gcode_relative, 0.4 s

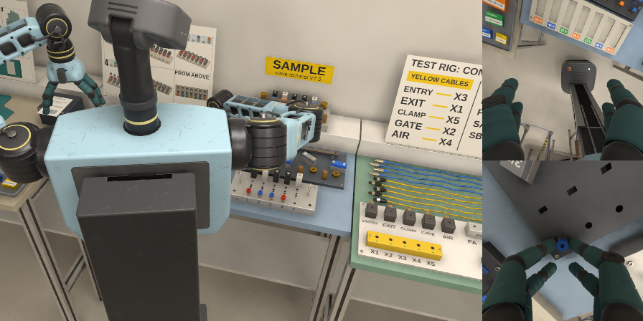R 498 -184 20, 0 0 -100, -76 -65 0, 14, tips 19 -15 131, 19 16 131, -19 16 131, -19 -16 131. L 362 204 341, 0 0 -100, 0 -100 0, 112, tips 19 66 131, 19 -66 131, -19 -66 131, -19 66 131. Base. Camera -620 -89 992, 75 -11 -66, -11 -99 4

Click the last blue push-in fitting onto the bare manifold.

T1 G91 G1 X0.0 Y0.0 Z0.0 A0.0 B0.0 C0.0 S0.0
T1 M100 (thumb) 0.0 4.1 -1.7
T1 M100 (index) 0.0 -6.4 -2.6
T1 M100 (middle) 0.0 -5.2 -2.0
T1 M100 (ring) 0.0 5.1 -2.0
